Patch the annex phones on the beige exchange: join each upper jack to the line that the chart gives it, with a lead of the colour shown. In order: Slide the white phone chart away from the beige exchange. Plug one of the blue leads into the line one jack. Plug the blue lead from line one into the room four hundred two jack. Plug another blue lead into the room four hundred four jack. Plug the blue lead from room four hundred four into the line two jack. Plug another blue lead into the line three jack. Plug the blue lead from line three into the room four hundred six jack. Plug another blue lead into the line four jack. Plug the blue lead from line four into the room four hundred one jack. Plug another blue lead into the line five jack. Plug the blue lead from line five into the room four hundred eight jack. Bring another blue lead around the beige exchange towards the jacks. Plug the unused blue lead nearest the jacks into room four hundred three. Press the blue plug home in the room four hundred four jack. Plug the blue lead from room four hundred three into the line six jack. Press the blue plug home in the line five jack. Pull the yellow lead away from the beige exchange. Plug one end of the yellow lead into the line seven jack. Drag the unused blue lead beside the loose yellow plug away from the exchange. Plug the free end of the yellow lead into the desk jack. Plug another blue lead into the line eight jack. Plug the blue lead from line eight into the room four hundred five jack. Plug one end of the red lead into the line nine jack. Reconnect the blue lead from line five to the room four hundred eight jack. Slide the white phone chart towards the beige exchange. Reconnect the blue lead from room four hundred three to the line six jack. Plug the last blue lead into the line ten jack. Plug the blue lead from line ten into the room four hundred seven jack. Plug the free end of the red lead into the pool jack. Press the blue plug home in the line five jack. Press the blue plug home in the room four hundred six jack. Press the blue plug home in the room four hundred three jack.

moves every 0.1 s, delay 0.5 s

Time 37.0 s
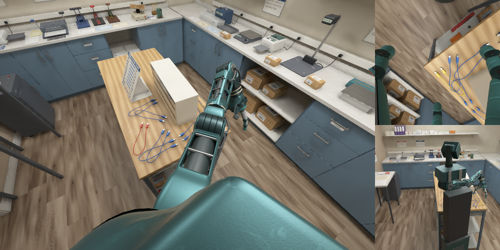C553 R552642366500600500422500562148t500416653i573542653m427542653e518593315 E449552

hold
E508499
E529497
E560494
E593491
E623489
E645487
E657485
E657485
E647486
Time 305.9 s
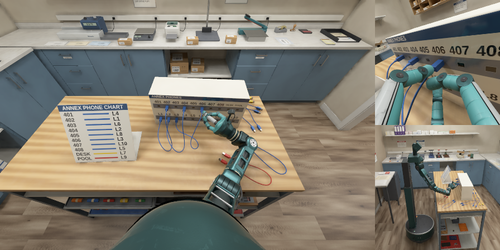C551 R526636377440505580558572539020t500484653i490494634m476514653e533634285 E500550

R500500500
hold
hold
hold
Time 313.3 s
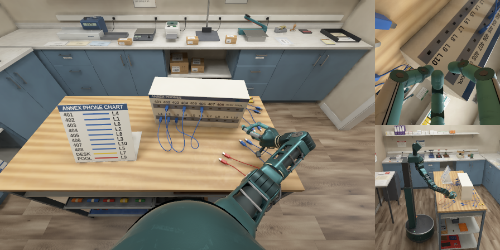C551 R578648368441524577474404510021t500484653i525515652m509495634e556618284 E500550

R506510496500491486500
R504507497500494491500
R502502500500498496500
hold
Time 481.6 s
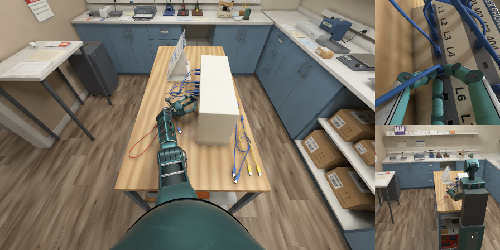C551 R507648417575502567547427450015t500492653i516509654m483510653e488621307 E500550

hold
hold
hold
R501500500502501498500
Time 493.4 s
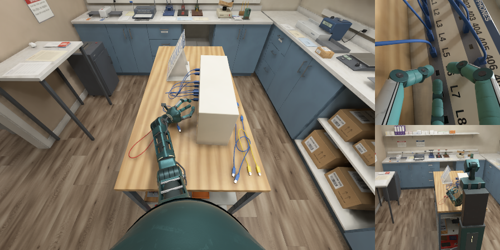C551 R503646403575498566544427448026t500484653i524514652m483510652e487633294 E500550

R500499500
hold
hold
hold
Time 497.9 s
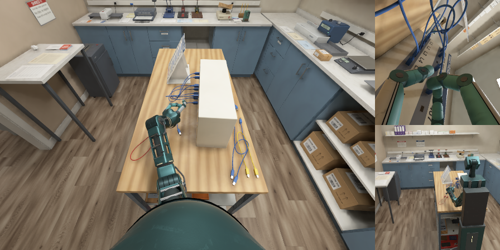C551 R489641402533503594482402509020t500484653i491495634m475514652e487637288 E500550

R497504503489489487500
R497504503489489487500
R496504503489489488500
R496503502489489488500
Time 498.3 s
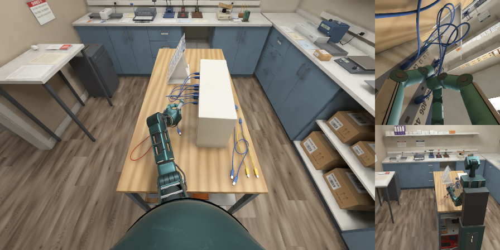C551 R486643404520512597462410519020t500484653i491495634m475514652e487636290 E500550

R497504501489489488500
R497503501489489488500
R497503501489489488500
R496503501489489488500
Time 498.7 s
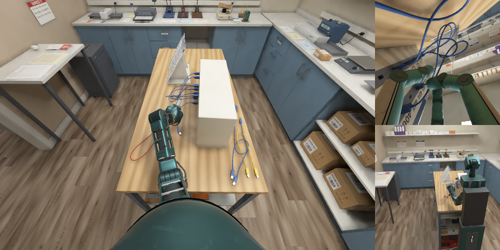C551 R484644405507524597442422524020t500484653i491495634m475514652e488635292 E500550

R496503500489488488500
R496503499488488489500
R496502499488489489500
R495503499488489489500
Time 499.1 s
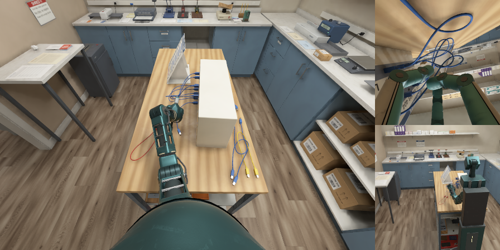C551 R483646406498539592426438525020t500484653i491495634m475514652e488632295 E500550

R495503498488488489500
R495502497488488490500
R496501496488488490500
R497502495488488490500
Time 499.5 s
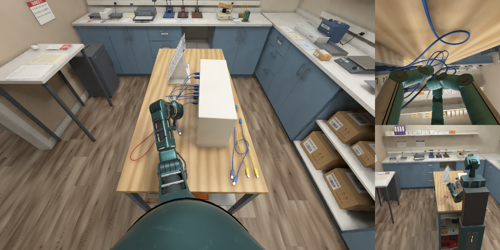C551 R481648405491554584413455520021t500484653i491495634m475514652e487629299 E500550

R497502495488487491500
R497501495487487491500
R497501494487487491500
R497500493488488492500
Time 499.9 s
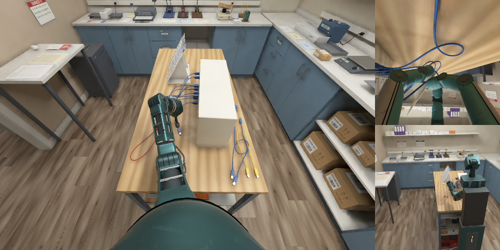C551 R479650404487569571405472510021t500484653i491495634m475514652e486624303 E500550

R498501495493492496500
R499500498497497499500
hold
R500499500
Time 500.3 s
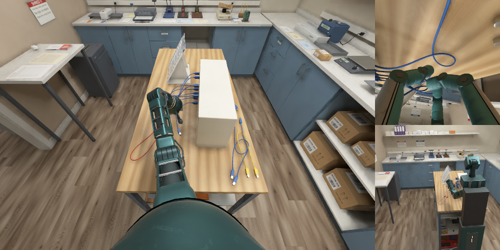C551 R478651401486582555401486496021t500484653i491495634m475514652e485620307 E500550

R500500500500499499500
R499500497496495497500
R499501494490490494500
R499501492487487493500
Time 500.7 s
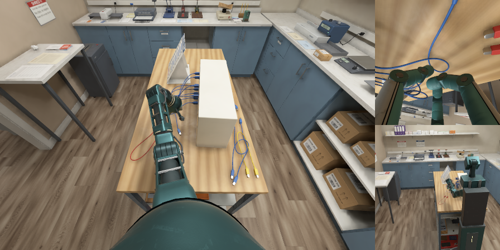C551 R477651399486588546401491488021t500484653i491495634m475514652e484617309 E500550

R500502491487486493500
R501502490487486494500
R501502490488486495500
R502502490488486495500
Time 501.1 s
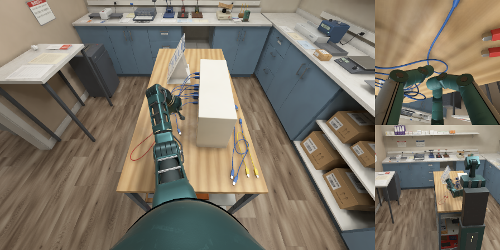C551 R477651398487590542402493483021t500484653i491495634m475514652e484616310 E500550

R504503489487485495500
R505503489487485496500
R505504489488485497500
R506504489488485497500
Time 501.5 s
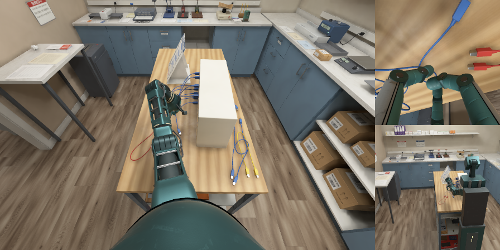C551 R477652394490597522406498465021t500484653i491495634m475514652e483611313 E500550

R508504489488484497500
R509504489488484498500
R509506489488484498500
R509506490489484499500
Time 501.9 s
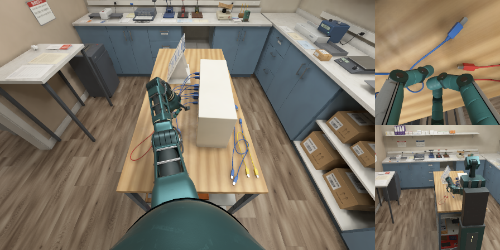C551 R479654389494600502416496446021t500484653i491495634m475514652e484607315 E500550

R510506490489484499500
R511506491489484500500
R512506491490484500500
R510505493492488501500
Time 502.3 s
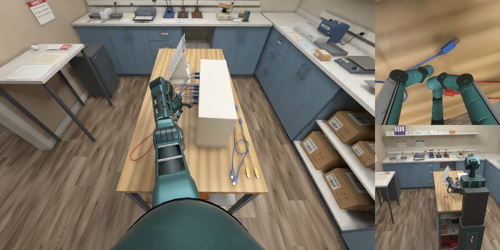C551 R482656384499599484430488430021t500484653i491495634m475514652e485604317 E500550

R506504496495492501500
hold
hold
R500500499
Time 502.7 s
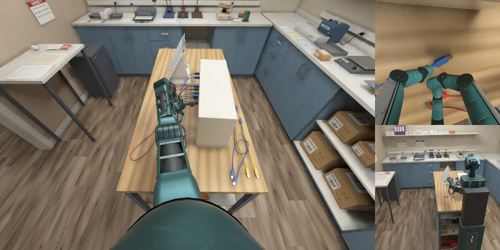C551 R487658379506595469447476418021t500484653i491495634m475514652e487602318 E500550

hold
hold
Rt500508500
hold
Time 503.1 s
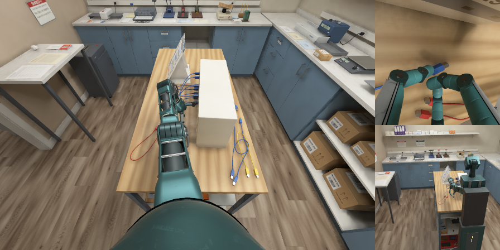C551 R489659378509593463456471415021t500484653i491495634m475514652e488601319 E500550

hold
hold
hold
hold
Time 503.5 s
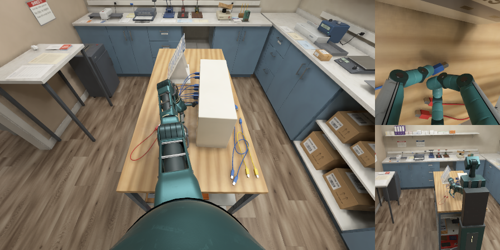C551 R489660377509593464456471415020t500484653i491495634m475514652e488602319 E500550

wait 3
R502501499
R504502497
R504505497
R503508498
R501510499
R500510499
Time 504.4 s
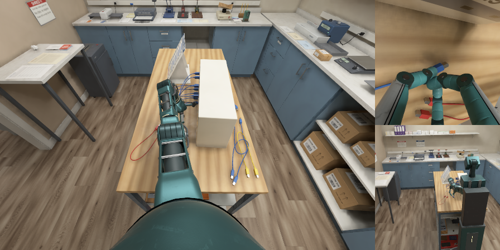C551 R489659378509593464456471415016t500491653i491495634m475514652e488602319 E500550

R500507500
R500505500
R499503500
R498502499
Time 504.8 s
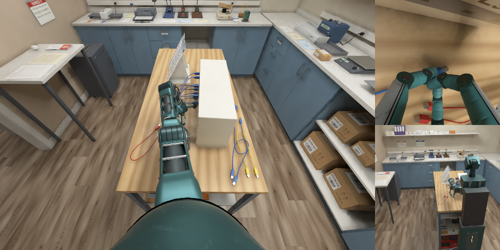C551 R490662377509593464456471415016t500491653i491495634m475514652e489604318 E500550

R498500499
Rt500501499
hold
hold
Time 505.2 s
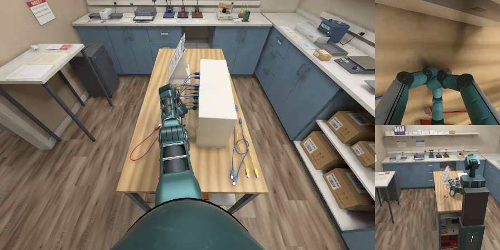C551 R491665377509593464456471415016t500491653i491495634m475514652e489604318 E500550

Rt500501500
hold
Rm502499501
hold
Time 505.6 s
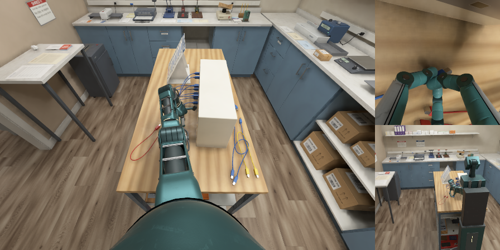C551 R490665376509593464456471415016t500491653i491495634m475514652e489605317 E500550

hold
Rm502499501
Rm502499501
Rm503498500
Rm504498499
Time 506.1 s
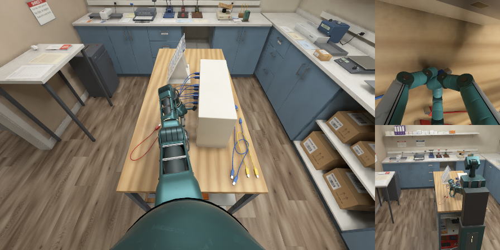C551 R490665376509593464456471415015t500491653i491495634m476514653e489605317 E500550

hold
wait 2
Rm502499499
Rm503498499
R500499500
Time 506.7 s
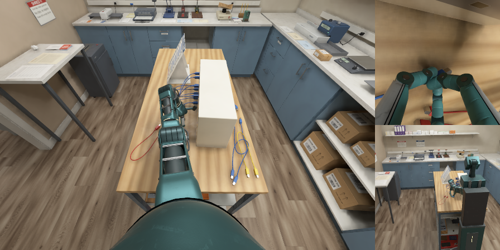C551 R490665376509593464456471415012t500491653i491495634m479512654e489605317 E500550

hold
R500499500t500502498
Rt500503498
Rt500504498
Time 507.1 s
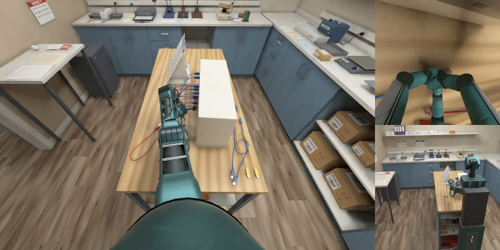C551 R490665376509593464456471415012t500491653i491495634m480511653e489605317 E500550

hold
Rm503498499
Rt500504499
hold
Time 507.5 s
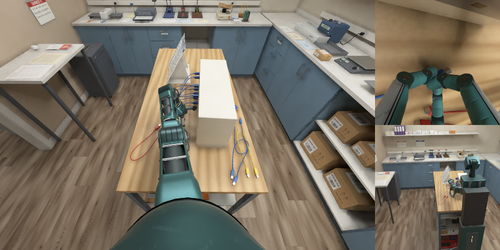C551 R490665376509593464456471415011t500491653i491495634m481511653e489605317 E500550

hold
hold
hold
Rt500503498
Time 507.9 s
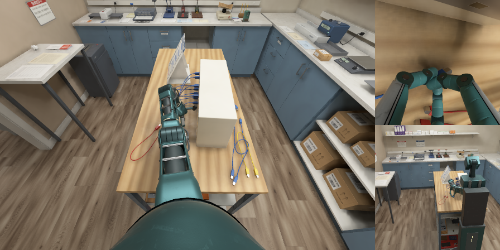C551 R490665376509593464456471415011t500492652i491495634m481511653e489605317 E500550

hold
hold
hold
R500500498499501499500
R499500496498502499500
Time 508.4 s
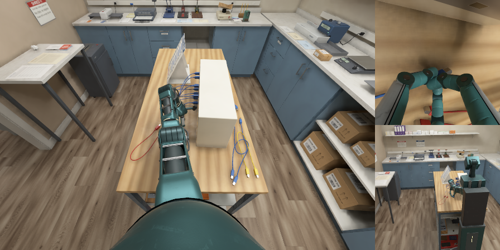C551 R490665376509593464456471415010t500492653i491495634m481511653e489605317 E500550

R499501493497501499500
R499501490496499499500
R498500486494498498500
R497500484493498497500
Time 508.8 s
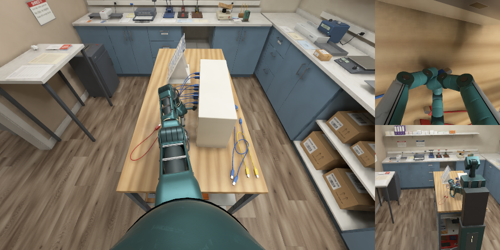C551 R490665376509593464456471415010t500492652i491495634m481511653e489605317 E500550

R496500481493498497500
R496500480492497497500
R496500479491497497500
R496500478491497496500
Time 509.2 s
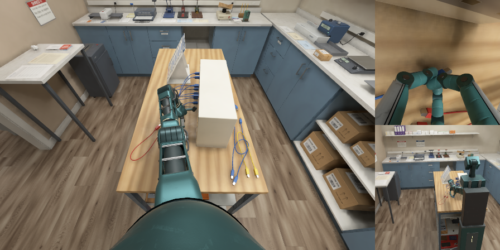C551 R490665373510591460455468417010t500492652i491495634m481511653e488605317 E500550

R495501477491497496500
R495501477491497496500
R496501478491497496500
R496501480491497496500
